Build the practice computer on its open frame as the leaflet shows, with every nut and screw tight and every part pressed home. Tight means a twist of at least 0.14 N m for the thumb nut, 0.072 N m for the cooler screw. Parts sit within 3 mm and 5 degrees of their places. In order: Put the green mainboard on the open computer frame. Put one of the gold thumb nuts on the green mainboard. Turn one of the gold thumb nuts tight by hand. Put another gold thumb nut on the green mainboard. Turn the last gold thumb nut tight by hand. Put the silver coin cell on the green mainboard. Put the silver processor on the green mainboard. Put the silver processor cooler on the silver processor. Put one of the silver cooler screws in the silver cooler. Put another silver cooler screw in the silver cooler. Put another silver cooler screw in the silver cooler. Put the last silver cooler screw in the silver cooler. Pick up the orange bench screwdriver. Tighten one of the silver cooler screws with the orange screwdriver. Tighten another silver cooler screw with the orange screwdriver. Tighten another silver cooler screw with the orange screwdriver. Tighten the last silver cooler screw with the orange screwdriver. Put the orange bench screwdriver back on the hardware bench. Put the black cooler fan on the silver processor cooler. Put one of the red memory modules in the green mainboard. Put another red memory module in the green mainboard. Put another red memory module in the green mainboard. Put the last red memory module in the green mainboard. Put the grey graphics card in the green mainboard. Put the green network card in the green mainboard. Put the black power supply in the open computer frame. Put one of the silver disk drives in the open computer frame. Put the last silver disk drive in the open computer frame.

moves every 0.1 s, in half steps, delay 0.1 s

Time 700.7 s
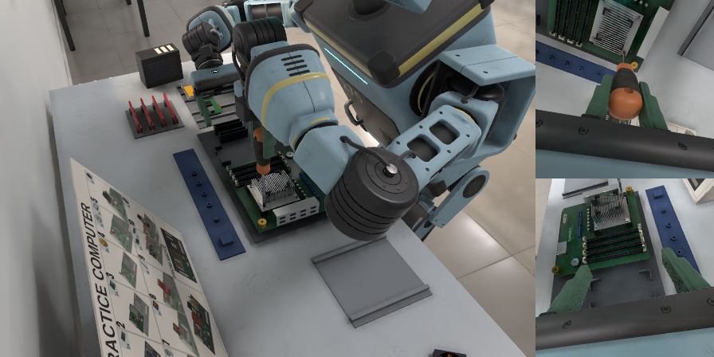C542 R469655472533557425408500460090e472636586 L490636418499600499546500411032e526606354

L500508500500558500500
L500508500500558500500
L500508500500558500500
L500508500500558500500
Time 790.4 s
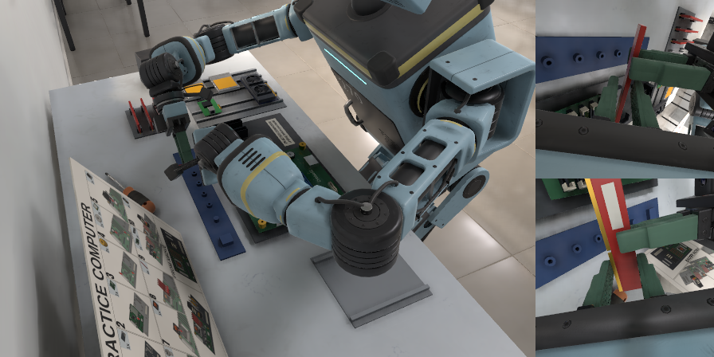C542 R448664441528571435528430435031e455642548 L455664444471569567480427566018e527623354

hold
hold
L501498502500500500496
L500498504
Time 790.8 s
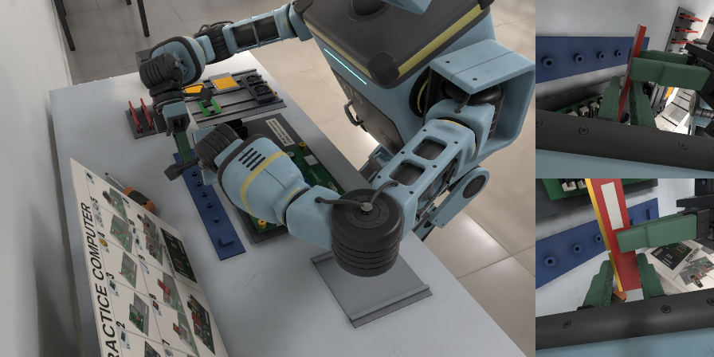C542 R448664441528571435528430435031e455642548 L455664444471569567480427566010e527623354

hold
hold
hold
L502500499500500500497
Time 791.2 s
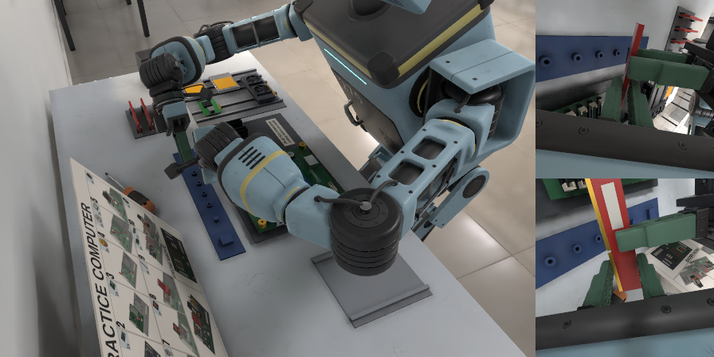C542 R448664441528571435528430435031e455642548 L455663444471569567480427566010e526623354

hold
L500500500500500500497
hold
hold
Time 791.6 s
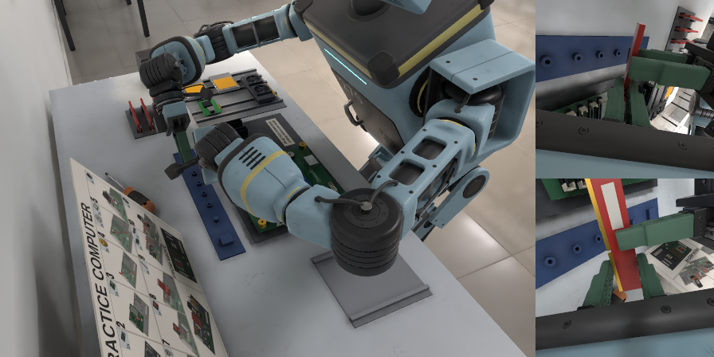C542 R448664441528571435528429435031e455642548 L455664444471569567480427566005e527623354

L500500500500500500504
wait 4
R500500500500500500515
R500500500500500500513
hold
hold
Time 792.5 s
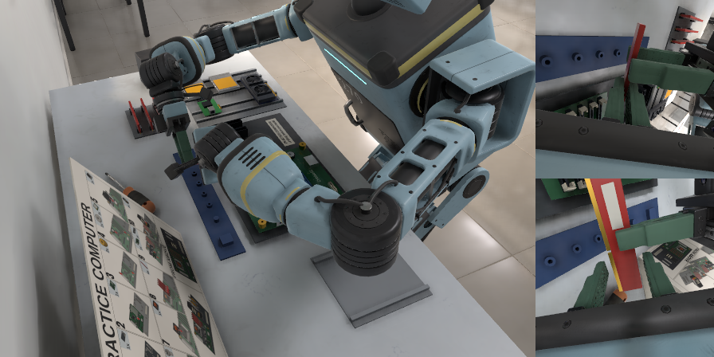C542 R448664441528571435528429435044e455643548 L455664444471569567480428566005e527623354

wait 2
R498496501
R498494504
R495490508
R496488509
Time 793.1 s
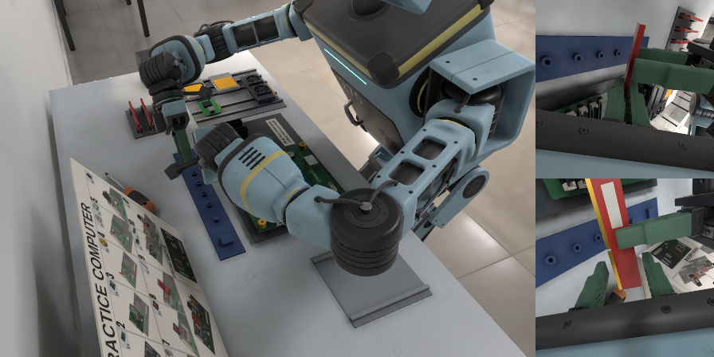C542 R447663442528571435528430435044e455642549 L455664444471569567480427566005e527623354

R496488512
R496488512
R496490509
R499494505
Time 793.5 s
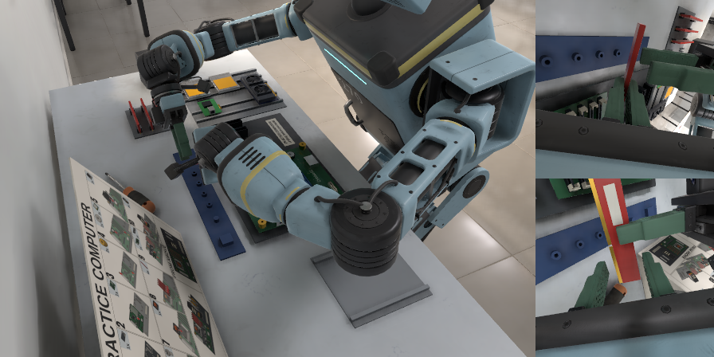C542 R446660444528571435528429435044e455641550 L455664444471569567480428566005e527623354

R499498503
hold
hold
R498500504500500500503 L503500501
R495498508500500500496 L503500501499500498500
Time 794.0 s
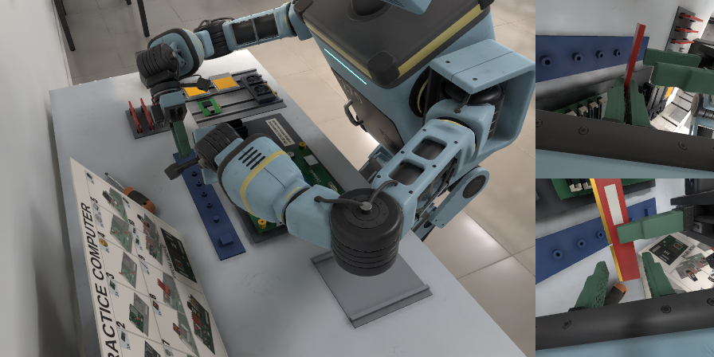C542 R446660445528571435528429435047e455641551 L455664444471569567480427566005e527623354

R493494516 L504500500496500498500
R490492522500500500495 L504500500495500499500
R488492531 L507502500495498499500
R485494537 L508502502493498497500
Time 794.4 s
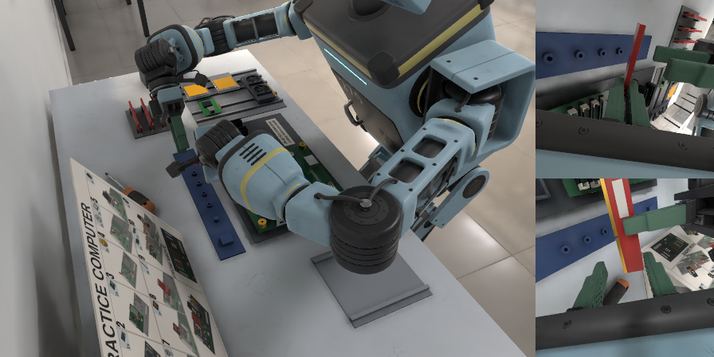C542 R444658449528571435528429435042e455640555 L456664444472571564478430568005e526621354

R483492541500502500495 L510500501492500495500
R481492542502504499500 L512500500492500495500e495478503
R482496539505510497495 L512502500491498496500
R483498534507514496495 L510502501491498496500
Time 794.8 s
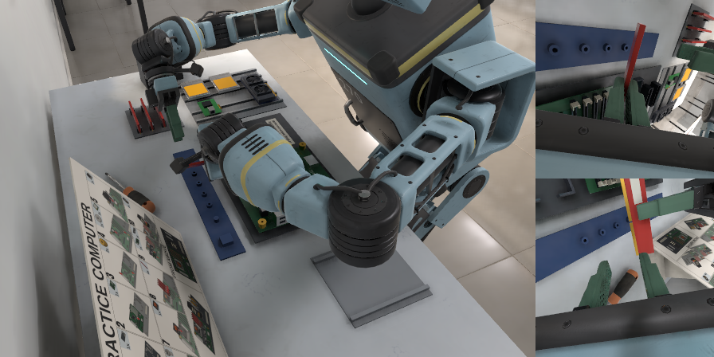C542 R440657458526572435525430433035e457638562 L459664444474576559476435572005e525617355

R485500530510516497495 L511504503490500495500
R488502526511520496496 L513502502490500495500
R487504524513522494500 L513502502490500495500
R485506525511522496500 L514502501490498495500
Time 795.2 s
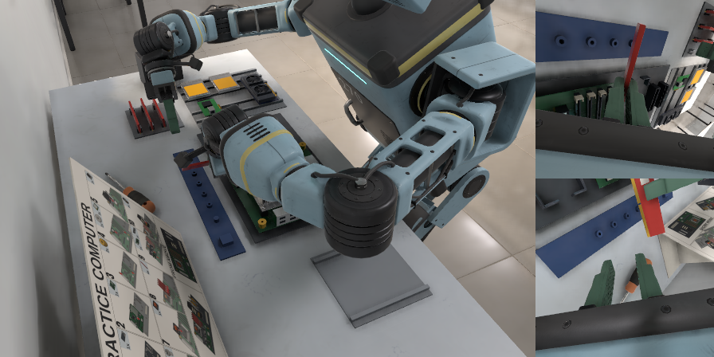C542 R437657465518577438510436424028e458635566 L462665445477582553473443577005e523614356

R487506524511520496500 L513500502490498495500
R488506523511520496500 L513500502490500495500
R487506524511520496500 L512500500491500496500
R487506524512520497500 L513502499492498495500
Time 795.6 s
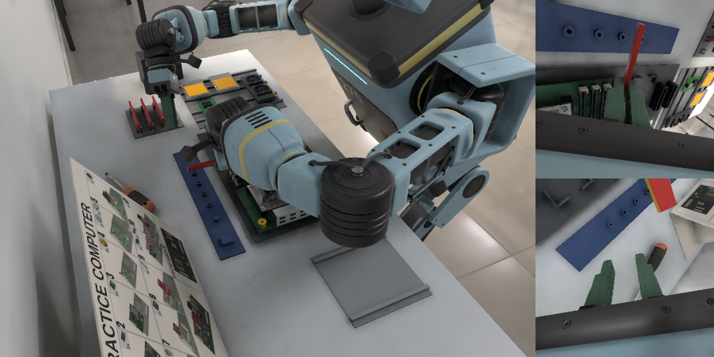C542 R434659470513580442498442419028e459633569 L464665445479586547470449581005e522611358

R487504524512522497500 L513502499491498494500
R488502526511522496503 L512502500490500495500
R488504526511520496500 L511500503491500496500
R488506526511520496497 L513500502490498495500
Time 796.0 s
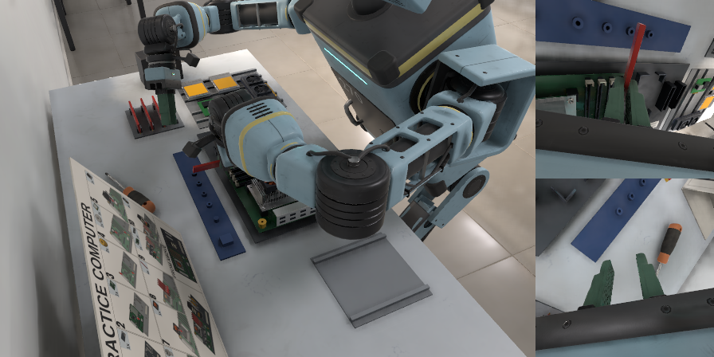C542 R432659476506585448482450415031e460631572 L467665445482590541468456584005e521608359

R489506525513520494500 L513500499490498495500
R489504525513522494500 L513502499490500495500
R488502526511522496500 L512502500491500496500
R489502528511520496500 L513500502490500495500
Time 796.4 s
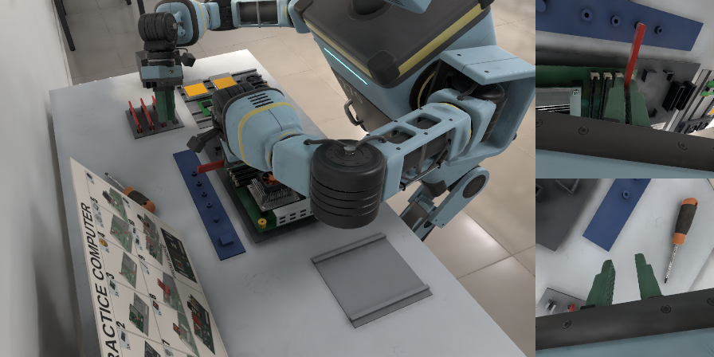C542 R429660482502589455467458415027e461630574 L470666445485593533466463587005e519605361

R488504526511520496500 L513500502490500495500
R488506526512520497503 L513500499491498496500e493480511
R489506528512520497500e501486509 L513502499491498496500
R491506528511522496496 L514500501490498495500
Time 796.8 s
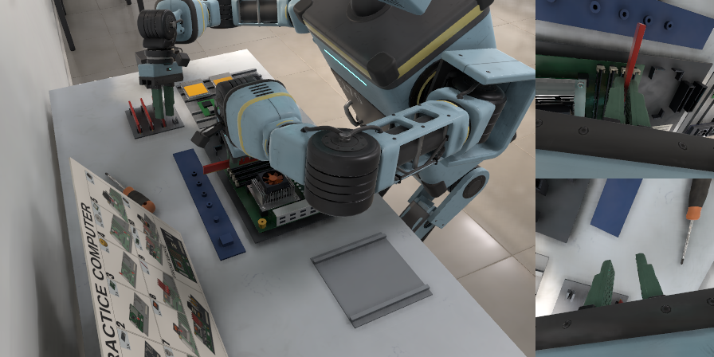C542 R427662488498593464453467418030e461628575 L473666445488596526464471589005e517602364

R488502526511522496500 L513498502490500495500
R489506528511520496495 L513502502491500494500
R488504526511520496500 L513502502491498494500
R488504526511520496500 L514500501491498496500
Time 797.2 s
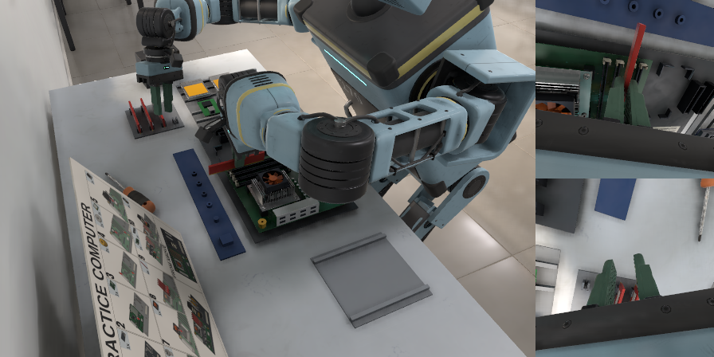C542 R424663494496596472439476425025e461626576 L476666445492598519462479590005e515599367

R489504525511520496500 L514500501491500496500
R490504527512522497500 L513500502490500495500
R489504528512522497500 L512500500490498495500
R489504528511520496500 L512500500490498495500
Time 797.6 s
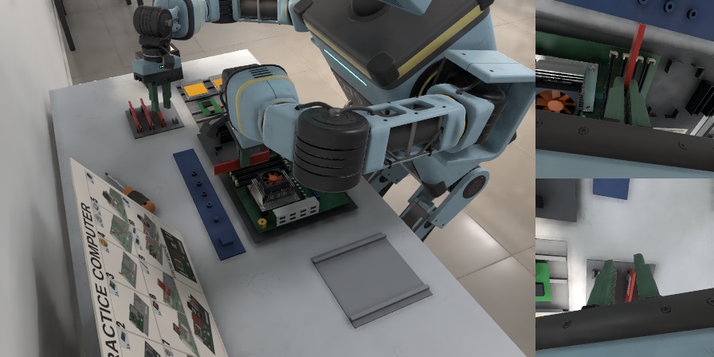C542 R422663500495598481426484434025e461625576 L478666445495599511461487591005e514597370

R489504525511520496500 L514500501490500495500
R489504525511520496503 L513500502491500496500
R490504527511520496500 L513502502492500495500
R490504527511520496495 L514502501492498495500
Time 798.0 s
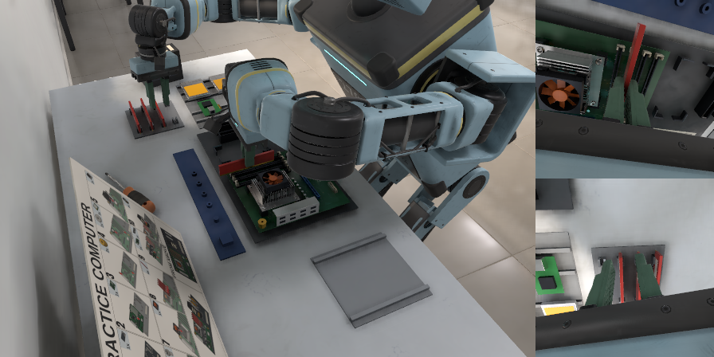C542 R420664505497599490417492445028e461625576 L481666445499600504460495592005e512595374

R490504527511520496500 L517504501493498497500
R491506528511520496500 L518508503496500498500
R488512531510516497500 L520512502
R486518532506510499500 L520514502
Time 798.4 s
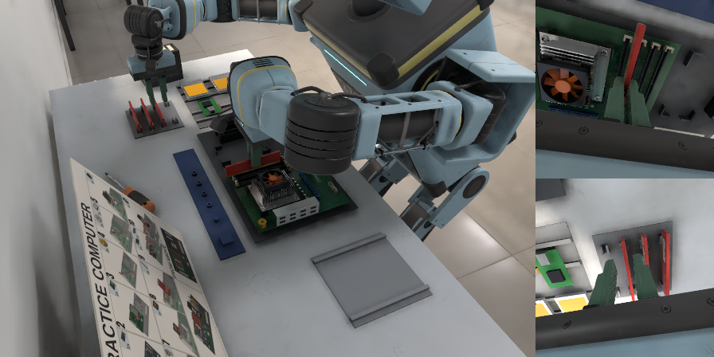C542 R418666512500600498409499458023e461624575 L485668446500600501459499591005e511595375

R487522533504506500500 L517512501
R486524532 L515510502
R488522526 L514508501
R492518521 L510506501
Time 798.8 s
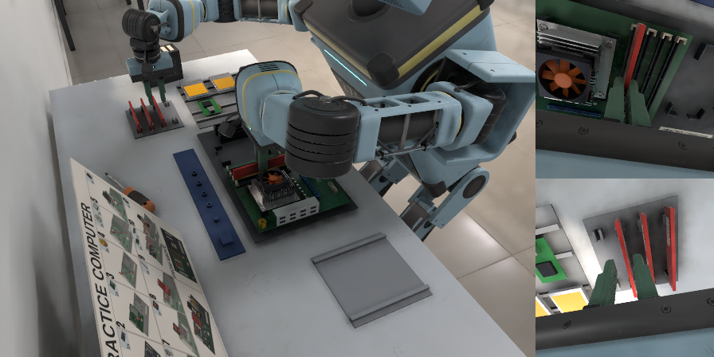C542 R415671518500600500408500460023e463625578 L489670446500600501460499591005e511596374

R495512515 L507504500
R496508509 L505504501
hold
R498500501
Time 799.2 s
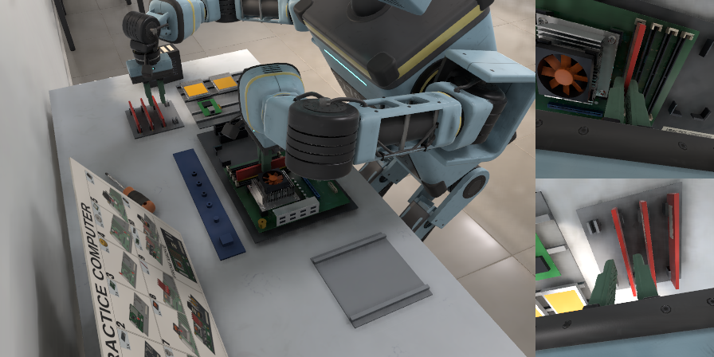C542 R414673521500600500408500460023e463626579 L490671446500600501459499591005e511596374

hold
hold
R500500500 L500500500498500501500
hold
hold
